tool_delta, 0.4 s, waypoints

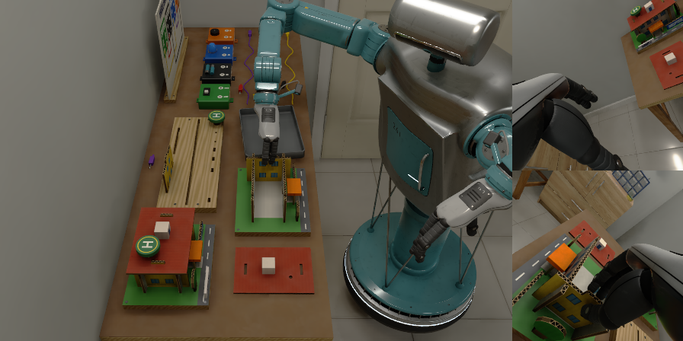R 28 871 944, -5 100 -8, -1 -9 -100, 18, tips 14 30 124, 21 63 126, 4 62 125. L 326 689 525, 0 100 0, 92 0 39, 96, tips 15 12 123, 21 -106 124, 4 -106 125. Base. Camera 981, 0 70 71, 100 1 0

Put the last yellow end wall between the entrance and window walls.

R470502466501498518504t500498500i500503500m500503500 L500500500 B500500500
